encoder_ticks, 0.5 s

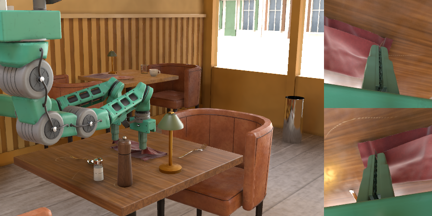R joints -11 15 54 31 44 -126 55, 573 -125 785, 0 0 -100, 0 100 0, 2. L joints -18 24 38 42 134 129 152, 573 53 786, 1 -1 -100, -1 100 -1, 2. Torso joints 187. Base. Camera -609 -1350 1351, 71 67 -22, 69 -73 0
1923,2222,2667,2404,2549,616,2679,2,1847,2320,2475,2527,3569,3518,3772,2,187,0,0,2048

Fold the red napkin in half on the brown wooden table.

1922,2212,2672,2408,2550,615,2680,5,1846,2317,2476,2525,3565,3524,3770,4,187,0,0,2048
